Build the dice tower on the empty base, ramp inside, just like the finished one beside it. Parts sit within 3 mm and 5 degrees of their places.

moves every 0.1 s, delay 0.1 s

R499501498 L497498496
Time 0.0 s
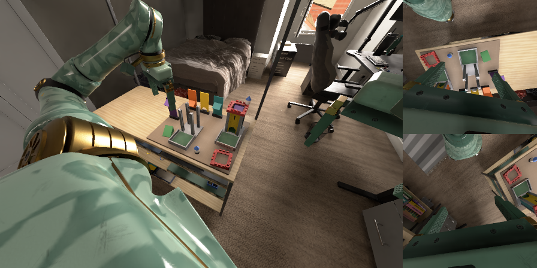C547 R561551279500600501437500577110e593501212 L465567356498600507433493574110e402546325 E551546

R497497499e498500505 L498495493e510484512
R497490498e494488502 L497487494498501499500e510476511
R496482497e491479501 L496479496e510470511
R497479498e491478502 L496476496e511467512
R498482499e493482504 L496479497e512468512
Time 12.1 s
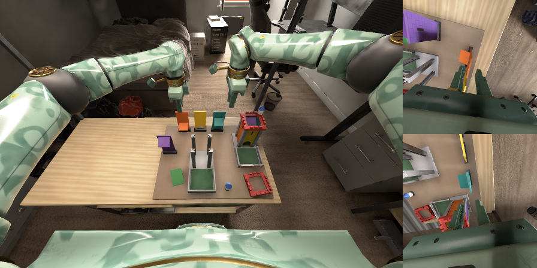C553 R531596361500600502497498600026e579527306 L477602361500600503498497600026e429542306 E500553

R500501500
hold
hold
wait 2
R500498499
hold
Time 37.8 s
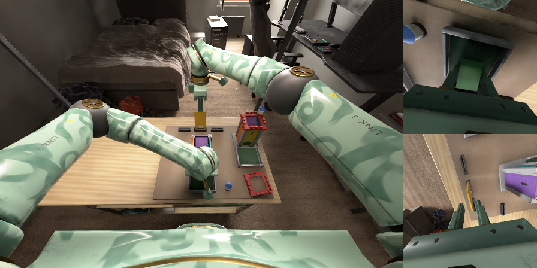C553 R500603362500600499499499400026e547542307 L501638302499597524400500499046e436559304 E500553

hold
L500500500
L500499498
L501496493501500500500
L500494489502500500500
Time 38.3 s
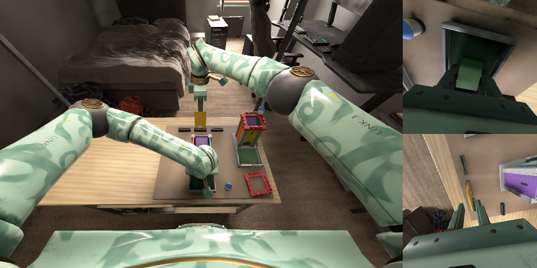C553 R500603362500600499499499400026e547542307 L501638303500597524400500498058e436559304 E500553

L500493488503500500500
L500494490
L500496494501500500500
hold
hold
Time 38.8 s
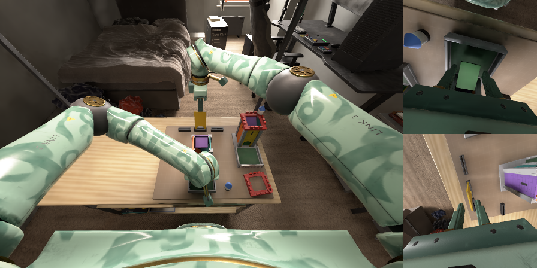C553 R500603362500600499499499400026e547542307 L501636298500596528400500499058e437558305 E500553

L501500500500500500460
L501500500500500500460
L500500500500500500461
hold
hold
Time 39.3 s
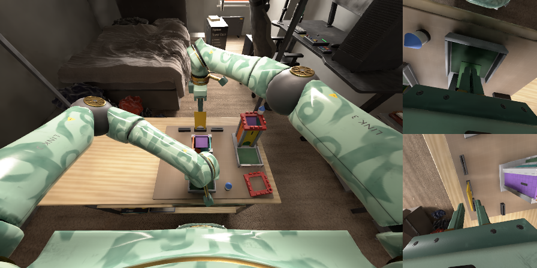C553 R500603362500600499499499400026e547542307 L501636299500596528400500498004e437558305 E500553

L500499499
L500500500
L500502504503500500500
L500504509506500500500
L501503513509500500500
L500502517512500500500
L500502518513500500500
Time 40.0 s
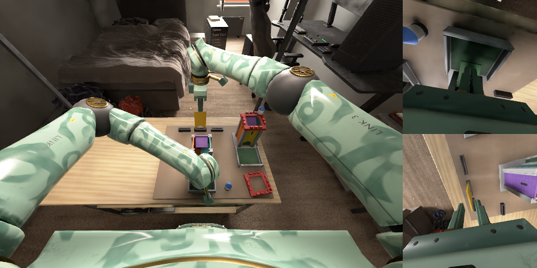C553 R500602362500600499499499400026e547542307 L501637302500594535400500499004e438558305 E500553

L500502518514500500500e503511497
L500501517515500500500e500518494
L500500516516500500500e498523491
L500500514514500500500e496524490
L500501510511500500500e496522490
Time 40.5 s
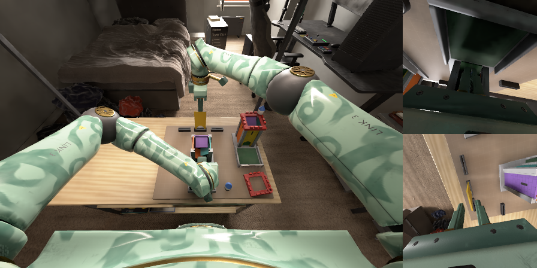C553 R500603362500600499499499400026e547542307 L501637311499581559400500499004e439565302 E500553

L499501506e497514494
hold
L499502503501500500500
hold
hold
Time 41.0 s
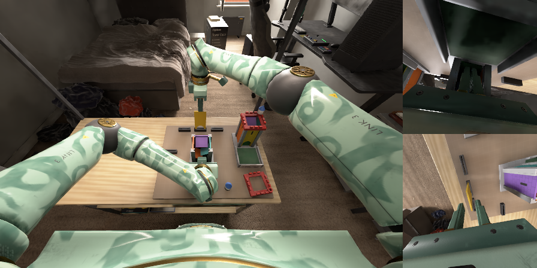C553 R500602362500600499499499400026e547542307 L501636314500575567400501499004e438571300 E500553

L500502504e499503498
L500501505e497505497
hold
hold
L499502506e498504498
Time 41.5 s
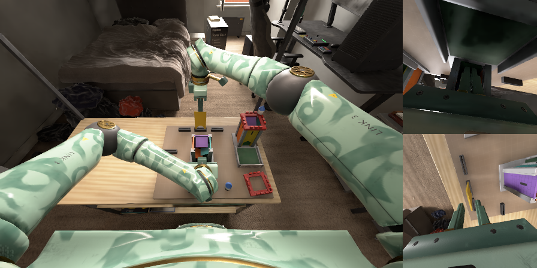C553 R500602362500600499499499400026e547542307 L502637314500575566400500499004e437572299 E500553

L499502507e497506497
L499502508e498504497
hold
L499502507
hold
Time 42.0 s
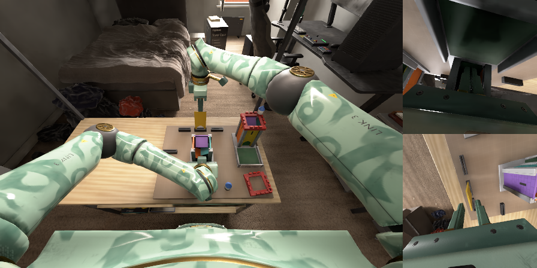C553 R500603362500600499499499400026e547542308 L501637314500575566400501499003e436574299 E500553

hold
L499502507
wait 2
L499501504
L500500500502499501500e499511494
L501499500508499500500e499521488
L501498501514499500500e500525484
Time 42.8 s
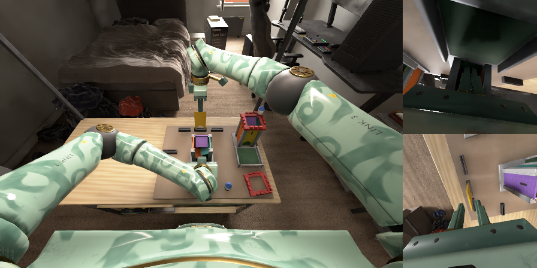C553 R500603362500600499499499400026e547542307 L501636314500574567400500499004e435576297 E500553

L502497503516500500500e501525483
L502497504516500500500e501523483
L501499503510500500500e500516487
L501502502
L500504501e498505495
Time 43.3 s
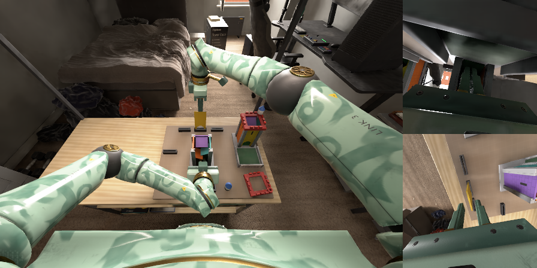C553 R500603362500600499499499400026e547542307 L502635315499556583400500499004e435587289 E500553

L498504501500500500500e496507494
L497505500e496506495
L497505500e496505495
L495505499e495505494
L494505498e494506494
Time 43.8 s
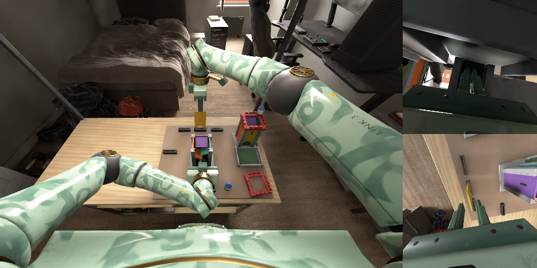C553 R500603362500600499499499400026e547542307 L502635315500555584400501499004e434590286 E500553

hold
hold
hold
L500503500
L501502500
L502501501
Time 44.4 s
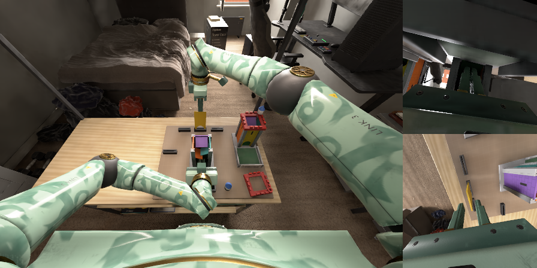C553 R500602362500600499499499400026e547542307 L501635314500555583400501499004e432592285 E500553

L503501502
L504501503
L504501503
hold
hold
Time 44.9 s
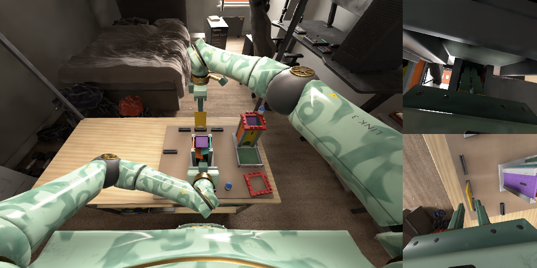C553 R500602362500600499499499400026e547542307 L502635315499556583400500499003e434592285 E500553

L502501503
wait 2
L501502501
L500503499
L499504498
L499504497
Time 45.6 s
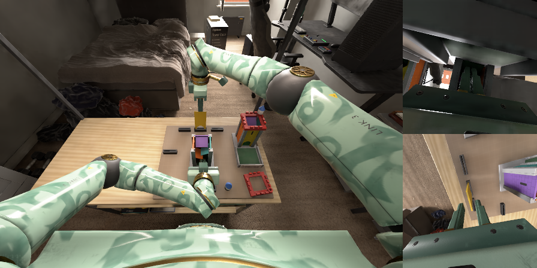C553 R500602362500600499499499400026e547542307 L502635315499555583400500498003e434592284 E500553

L499504496
L499504495
hold
hold
hold
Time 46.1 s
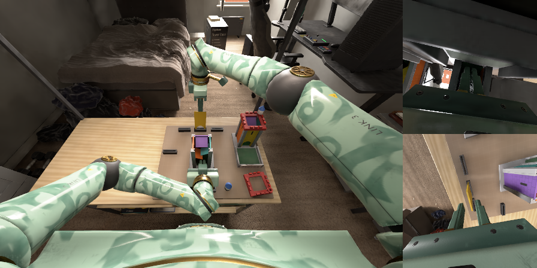C553 R500603362500600499499499400026e547542307 L502636313499555583400500499004e433593283 E500553

L499502499499498500500
L497502499499497500500
L496503499499497500500e499508491
L496503499499497501500e498509489
L497503499
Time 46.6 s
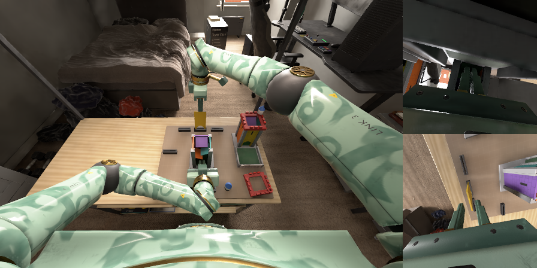C553 R500602362500600499499499400026e547542307 L501636313496555583400501495004e433595281 E500553

hold
L498503500499499500500
hold
L499503500
L501503499
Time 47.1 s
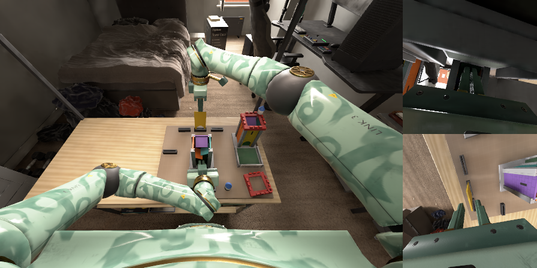C553 R500603362500600499499499400026e546542307 L501636313495555583400501493004e433596280 E500553

L503503499
L505503498
L505503497
L501503497
L497503497
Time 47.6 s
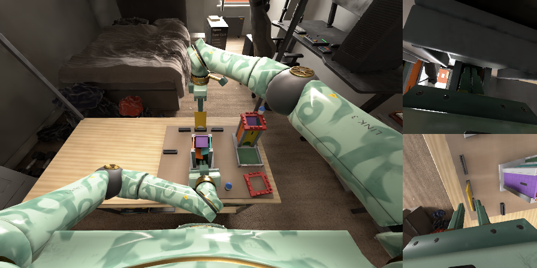C553 R500603362500600499499499400026e547542307 L502637312494555583400500493003e435597279 E500553

L495503498
L495503498
hold
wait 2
L499501501
L499501503
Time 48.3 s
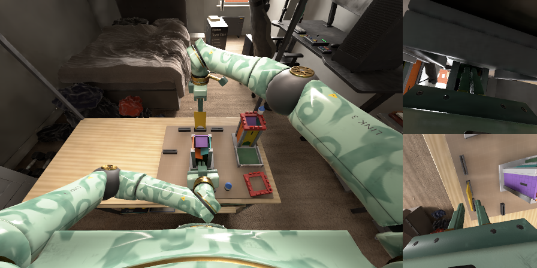C553 R500603362500600499499499400026e547542307 L501637312495556583400501493004e433597278 E500553

L499501504
L499501504
hold
hold
L501501504
L502500504
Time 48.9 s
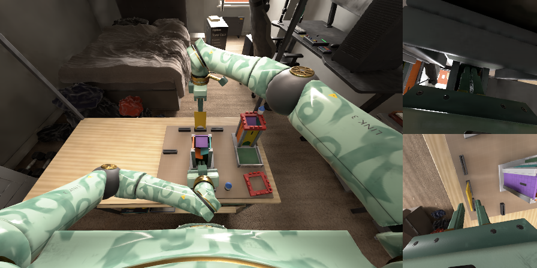C553 R500603362500600499499499400026e547542307 L501637312495556582400501493004e433597279 E500553

L503500504
L503500503
L502499500
L501498499
L500496501
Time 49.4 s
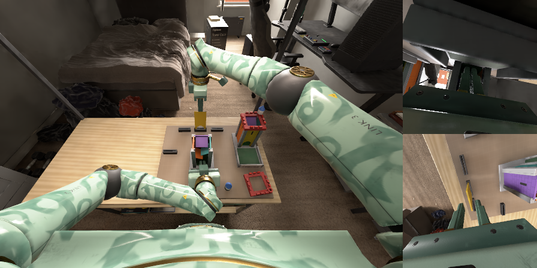C553 R500603362500600499499499400026e547542307 L502637312494556582400500493004e434597279 E500553

L499495504
L500495505e500495506
L501496504
L501498502
hold
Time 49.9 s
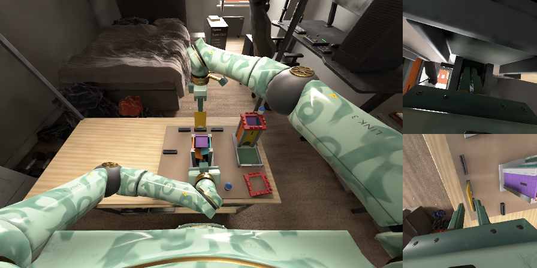C553 R500603362500600499499499400026e547542307 L502635314494556583400500493004e434596280 E500553

hold
L500501500
L500502501
L500504500
L499504498
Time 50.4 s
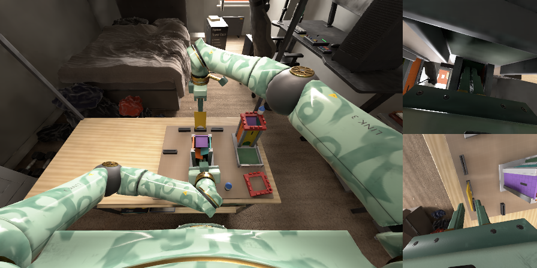C553 R500603362500600499499499400026e547542307 L502635315494556583400500493004e434596280 E500553

L497505497
L496505497
L498504498
L500503498
L503504497
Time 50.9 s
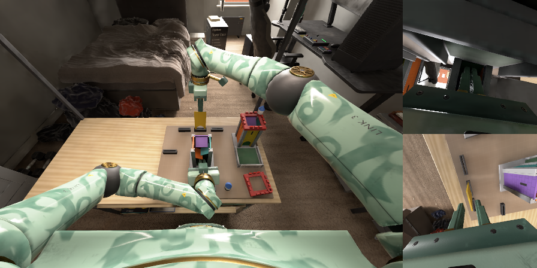C553 R500603362500600499499499400026e547542307 L501636314495555583400501493004e434596280 E500553

L504504496
L501504497
L499503498
L497504497
L496504496
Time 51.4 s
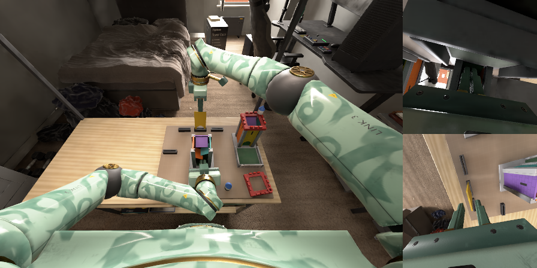C553 R500603362500600499499499400026e546542307 L502636313495555583400501493004e434597279 E500553

L496504496
hold
L499504499
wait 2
L498504501
L498503502
L498503503499500501500
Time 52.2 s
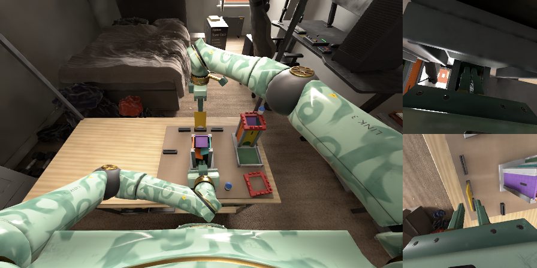C553 R500603362500600499499499400026e547542307 L501636312495555583400501493004e433597279 E500553

L498503505
L498503505e500496505
L498502503e500496505
L498502502
hold
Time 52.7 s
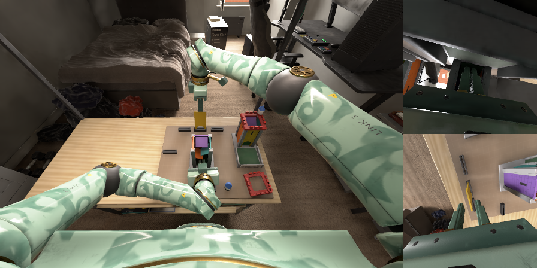C553 R500603362500600499499499400026e547542307 L501636314495556583400501493004e433596280 E500553

hold
hold
L499500495497500501500
L499499490493501500500
L500499490487501500500
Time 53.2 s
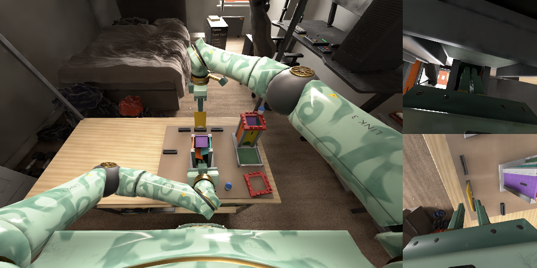C553 R500603362500600499499499400026e547542307 L501636312495558581400500494004e433596280 E500553

L501500492481501500500e495496503
L501500493479502499500e495493506
R500501500 L500499493479502499500e495493507
R499508500500499500500 L500497491478502499500e497495506
R499515500 L500494488478502500500e498495505
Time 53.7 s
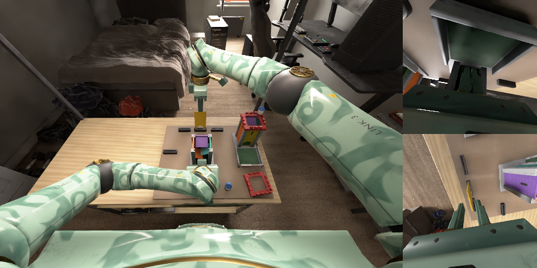C553 R500603362500600499499499400026e547542307 L501636308498583556400500497004e430594281 E500553

R499520500500499500500 L500488484480501500500e500495505
R499522500500499500500 L499483481481500500500
R500518500 L499485483485500500500
R500512500500499500474 L500490489490500500500
R500506500 L501495495
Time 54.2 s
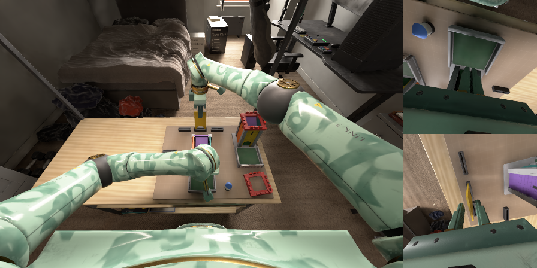C553 R499613362500600499501499400026e543547306 L501629300500596527400500499004e430591284 E500553

hold
L500500499
R500498500 L499500499
R500488501 L493496498499500500500
R501476500500498500500 L485491497498499500500
R501468495501487500500 L473482494496499500500
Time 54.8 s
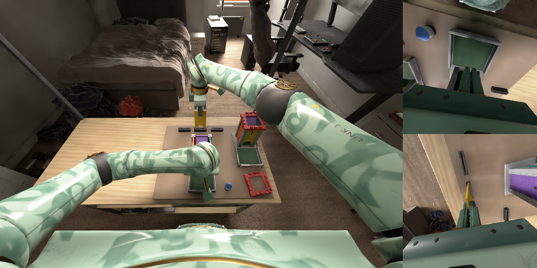C553 R499612362500600498502498400003e542547305 L500628299500597524400500498004e429590285 E500553

R502464489501474500500 L462475490495499500504
R502465483500465500500 L455471490494499500500e457474504
R501467480499461500500 L451470491493498500507e453473499
R500469481499460500500 L451471496493498500500e453471495
R499469483499459500500 L451471502493499501509e453469491
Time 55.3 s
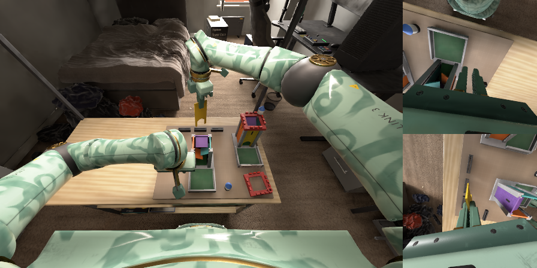C553 R500595356500600500548500412003e554536308 L480615295500599515400501496012e410579287 E500553

R500468482500458500500 L452470508493499501500e457468487
R501467480500458500500 L455471511493499501506e461470485
R502467479500459500500 L461476512494499501500e469475485
R502469479499459500500 L468483512495499501503e477482486
R500470479499459500500 L477488509497499500500
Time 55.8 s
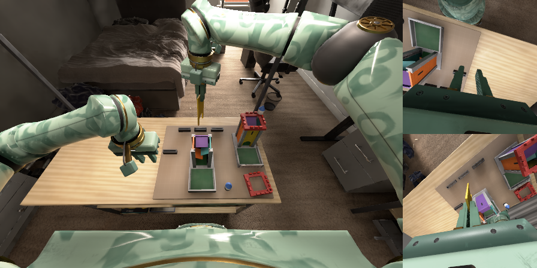C553 R500578347501600501595500470003e562523308 L456601299500600504400500494027e388564280 E500553

R499472479500459499500 L486493505498499500500
R500477478500458499500 L493496502
R500483476499459500500
R500490474499460500500
R500496471500459500500e510496498
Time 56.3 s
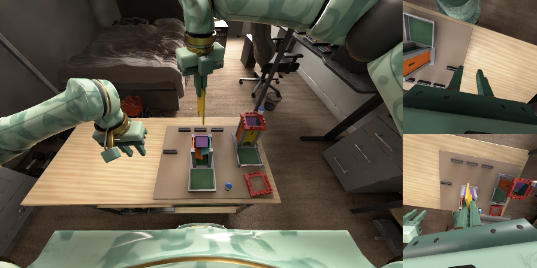C553 R500565335501600501589499545003e566512305 L449597302500600500400500493030e383560276 E500553

R500502467499459500500
R501507466499459500500
R502510467500460500500
R502511468500463500500
R502511473499470500500
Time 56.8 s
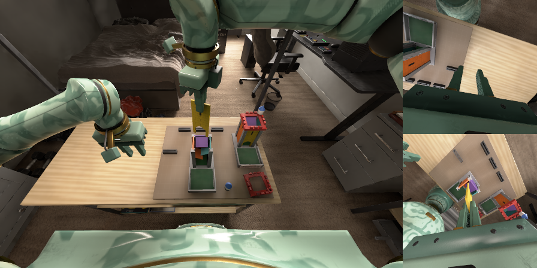C553 R501567319500600502533498594003e572511304 L449597301500600500400500493030e383560276 E500553

R502510481499478500500
R502511490499488500500
R502510496
R501506499500499500500
R500502499
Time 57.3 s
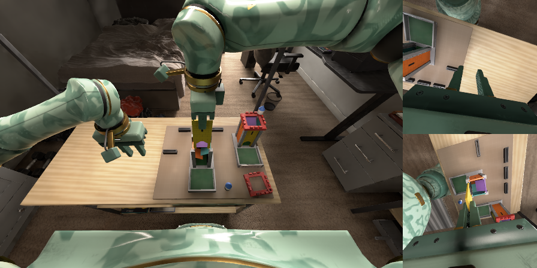C553 R502573310500600501499499600003e574513304 L449597301500600500400500493030e383560276 E500553

hold
hold
hold
R499503499
R499506499
R499505500
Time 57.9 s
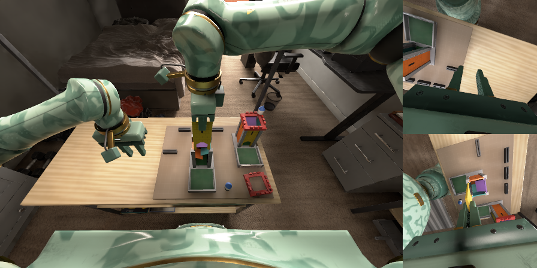C553 R501574310500600501499499600003e574514304 L449597302500600500400500493030e383560276 E500553

R500503502500501500500
R500501503
R499501503
R499503501
R499504498
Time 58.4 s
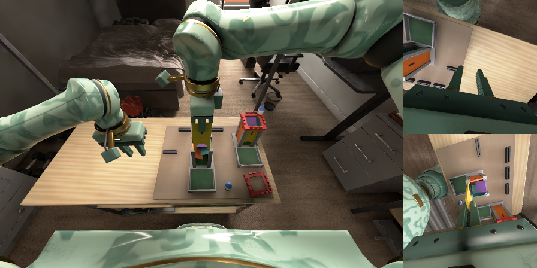C553 R501576311500600500499500600003e573515305 L449597302500600500400500493030e383560276 E500553

R499503498
hold
hold
R500510499
R500522498
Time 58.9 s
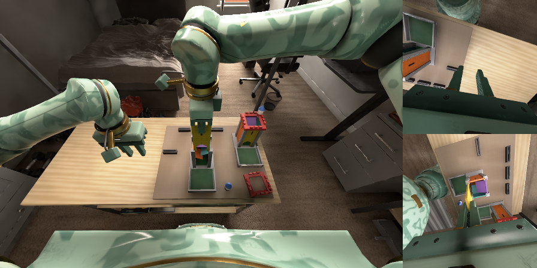C553 R501577310501600501499499600003e573515305 L449597301500600500400500493030e383560276 E500553

R500534499
R500543500
R500547500500499501500
R501545500
R500536500
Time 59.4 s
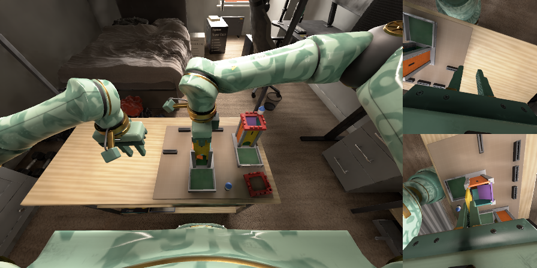C553 R501596310500600501499499600003e572527307 L449597301500600500400500493030e383560276 E500553

R500527499
R500519499
R500513499500500500514
R500506499
hold
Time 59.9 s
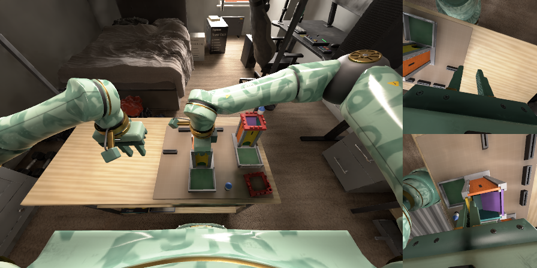C553 R501610310500600501499499600015e571535308 L449597301500600500400500493030e383560276 E500553

hold
hold
hold
R500494500
R500488499
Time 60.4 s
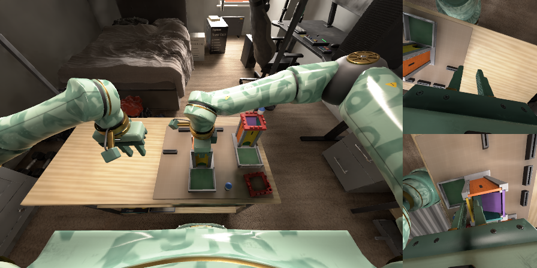C553 R501611310500600501499499600017e571536308 L449597301500600500400500493030e383560276 E500553

R500480500
R502475499500502500500
R516475495500510500500
R533480489500520500510
R547493485500529500500e548504488
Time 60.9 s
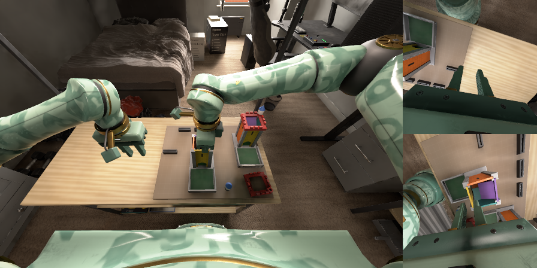C553 R506599308500600501509499600017e575529307 L449597301500600500400500493030e384560276 E500553

R554506483499535500521
R554523482499537500500
R552535482499537500521
R549541484499536499500
R547541486499534499520
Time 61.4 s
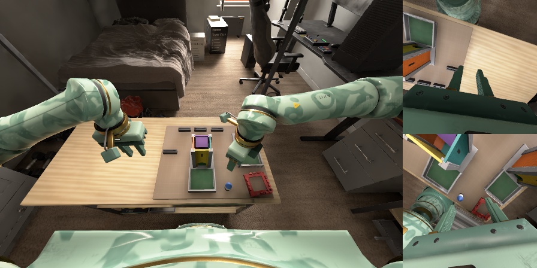C553 R533609300499600501567500574069e602537298 L449597301500600500400500493030e383560276 E500553

R544540487500533500500
R541538487500532500513
R534533488500527499500
R526526490500521499504
R518517493500515500500
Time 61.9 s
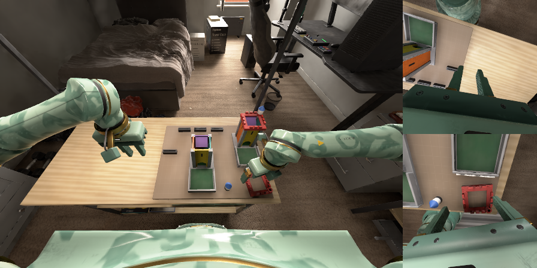C553 R554629294500600500596500527106e621550280 L449597301500600500400500493030e383560276 E500553

R511509495500509500500
R505503497500504500500
R502501498
hold
hold
R500507499500500499500
